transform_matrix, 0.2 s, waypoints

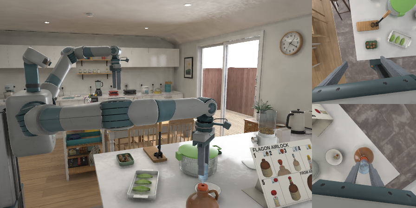R 691 -557 271, 0 0 -100, -81 -58 0, 37. L 551 331 538, 0 0 -100, 0 -100 0, 128. Base. Camera 202 -1227 680, 39 91 -17, 92 -39 -1
right matrix: 0.581 -0.814 0.002 0.691 -0.814 -0.581 -0.003 -0.557 0.004 0.000 -1.000 0.271; gripper: 0.037
left matrix: 1.000 0.002 0.000 0.551 0.002 -1.000 0.001 0.331 0.000 -0.001 -1.000 0.538; gripper: 0.128
base: 0.000 0.000 0.000

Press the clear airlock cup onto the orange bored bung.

right matrix: 0.581 -0.814 0.002 0.690 -0.814 -0.581 -0.003 -0.558 0.004 0.000 -1.000 0.272; gripper: 0.029
left matrix: 1.000 0.002 -0.001 0.551 0.002 -1.000 0.000 0.331 -0.001 0.000 -1.000 0.538
